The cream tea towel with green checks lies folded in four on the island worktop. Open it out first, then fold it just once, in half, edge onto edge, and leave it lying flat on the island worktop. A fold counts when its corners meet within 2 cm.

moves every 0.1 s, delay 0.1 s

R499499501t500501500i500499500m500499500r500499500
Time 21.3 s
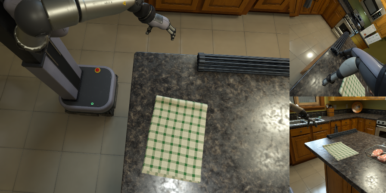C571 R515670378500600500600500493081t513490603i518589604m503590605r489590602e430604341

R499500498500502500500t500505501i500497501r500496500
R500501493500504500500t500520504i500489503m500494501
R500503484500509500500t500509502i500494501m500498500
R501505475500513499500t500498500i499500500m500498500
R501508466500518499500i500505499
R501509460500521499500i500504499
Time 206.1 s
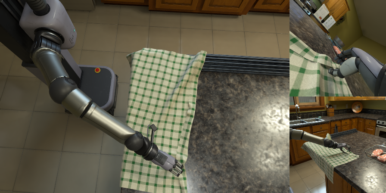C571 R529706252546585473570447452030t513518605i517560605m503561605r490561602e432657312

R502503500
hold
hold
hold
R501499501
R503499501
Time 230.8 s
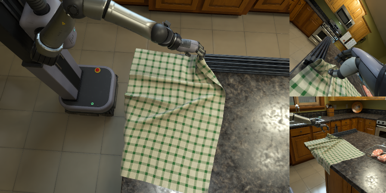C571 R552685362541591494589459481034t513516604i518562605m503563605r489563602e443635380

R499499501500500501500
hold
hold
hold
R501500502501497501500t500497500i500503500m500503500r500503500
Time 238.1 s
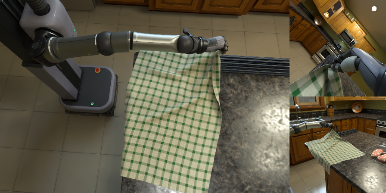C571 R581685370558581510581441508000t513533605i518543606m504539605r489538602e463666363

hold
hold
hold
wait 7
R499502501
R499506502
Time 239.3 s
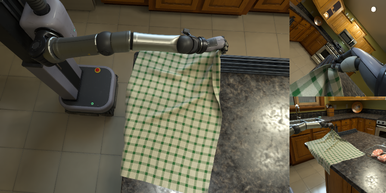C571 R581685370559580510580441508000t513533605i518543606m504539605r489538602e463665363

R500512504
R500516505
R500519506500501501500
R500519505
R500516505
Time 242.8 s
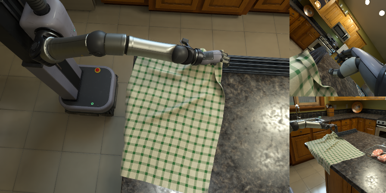C571 R577685350561579499579439495031t513518604i518561605m503561605r490561602e458655356

R491510439499513498500
R492514440499512497500
R493518441499511497500
R494521442499511496500
R495521444499511496500
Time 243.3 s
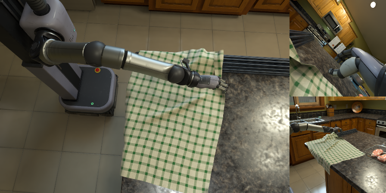C571 R574691324562577487575436481031t513518604i518561605m503561605r490561602e457656346

R495519447499510497500
R496515458499508497500
R497510470499506498500
R498506483
hold
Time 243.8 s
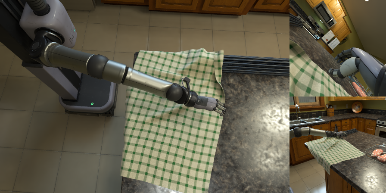C571 R573698305563574479569433473031t513518604i518561605m503561605r490561602e457666338

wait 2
R499498501
hold
R501499506500499500500t500504500i500497500m500496500r500496500
R505502514501497499500
R510506527502494498500i500497500
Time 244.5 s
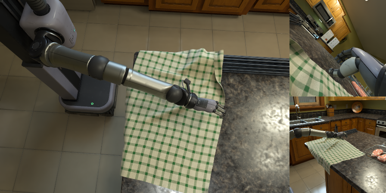C571 R573698304564574478569433473028t513519604i518560605m503559605r490560602e458667338

R516509541503490496500t500504499i500499500m500499500
R519510547503488496500t501516496i500492499m500496499
R517509545503488497500t500504499i500499500m500499500
R514507539503488498500t501513496i500493498m500496499
R510504534502489498500t499492502i500503501m500502501
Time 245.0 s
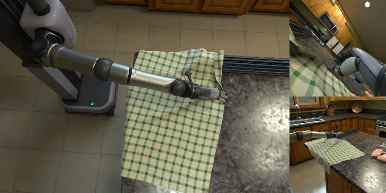C571 R580702321569572491570431480012t513530602i518555604m503555604r490557602e460675340

R506503528502490499500i500502501
R504502525502492499500
R503500524t500495501
R502499523
R502498523
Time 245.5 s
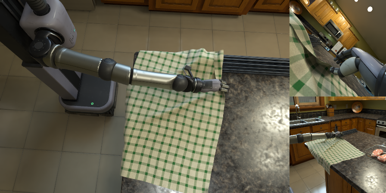C571 R583704332570571501571431487021t512523604i518556605m503557605r490557602e462683344

R501498522500499500500
R501498519
R500497515
R500498512
hold
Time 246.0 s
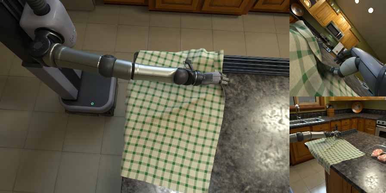C571 R584703340570571502571431487021t512522604i518556605m503557605r490557602e463680346

hold
hold
hold
R499501503499501501500t500503500i500498500m500499500r500494500
R500503505t501512497i500494498m500496499
R501506507498502503500t501505499i500497499m500498499
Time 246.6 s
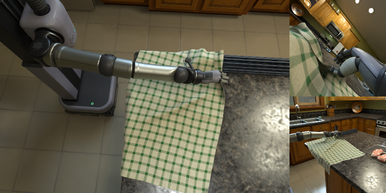C571 R584703341570572501571431487021t512523604i518556605m503557605r490556602e463679347

R501505508498502503500t501513496i500493498m500496498r500497500
R501501510t500494502i500503502m500501501r500503500
R501498511i500503501m500501501
R500497512
R500496513
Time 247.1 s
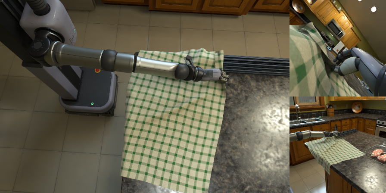C571 R585705344568574499573433487013t513528604i518553605m503554605r490553602e464680352

R500494513
R500492513
R500491513
R499490512
R499490512
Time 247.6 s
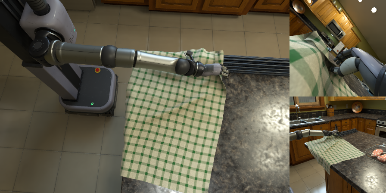C571 R585703349568574499573433487018t513524605i518555605m503555605r490555602e465678356

R499489512
R499490513
R499490513
R500490514
R500490514
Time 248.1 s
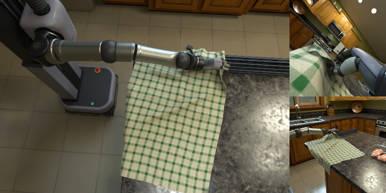C571 R585700354568574499573433487018t513524605i518555605m503555605r490555602e465674360

R500491516
R500491517
R500492516
R500493514
R499495510
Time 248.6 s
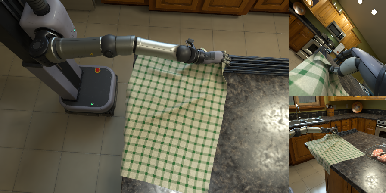C571 R586696360567574499573433487018t513524605i518555605m503555605r490555602e465674365

R499497505
hold
hold
hold
R499499501
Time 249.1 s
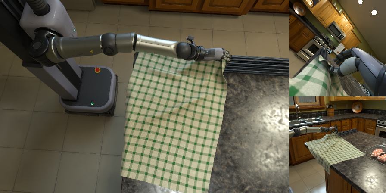C571 R586695362567574499573433487018t513524605i518555605m503555605r490555602e465674367

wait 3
R497497499500501500500
R494496498
R488494498
R483493499500500501500
R477492498499499507500
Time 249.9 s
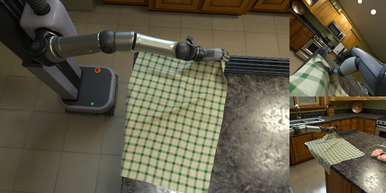C571 R584695360567574498573433486018t513524605i518555605m503555605r490555602e464669367

R473493493498500514500
R470495485497501519500
R471496481497502520500
R475497482498502517500
R481497486499502512500
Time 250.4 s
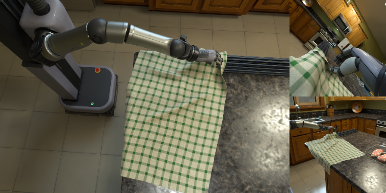C571 R573693356551586495585449487018t513524605i518555605m503555605r490555602e458653368

R488498492499501507500
hold
hold
hold
hold
Rt503502500i500504501m500501500
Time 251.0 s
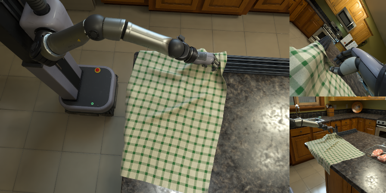C571 R569693353544590494589456487018t513524605i518555605m503555605r490555602e457650369

Rt523512497i501520501m500511503r500505501
Rt539528487i503544493m500538502r498523502
Rt540542473i504553483m500554495r497548495
Rt520549464i504546476m500559480r496557482
Rt498541467i502525483m501538481r498541482
Rt490525480i501511490r499520486
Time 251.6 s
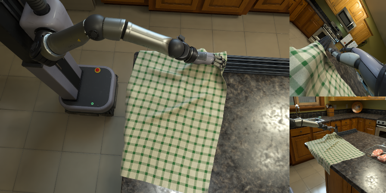C571 R569693353544590494589456487033t559562582i521608593m503606603r487598600e457650369

Rt491510493i501502498m500504497
Rt496499504i501494506m500484510r500493505
Rt493490512i502486512m500437513r502458516
Rt487485514i502482514m501412482r505422497
Rt480483511i501481512m501428454r506424463
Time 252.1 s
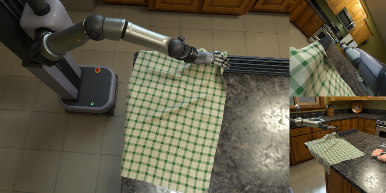C571 R569693353544590494589456487014t548583568i523613589m504605602r486606594e457650369

Rt484489505m501466451r504453451
Rt491493503i500492504
Rt497497501i500496502
Rm500500497r500500495
R500503498500500501500r500501496
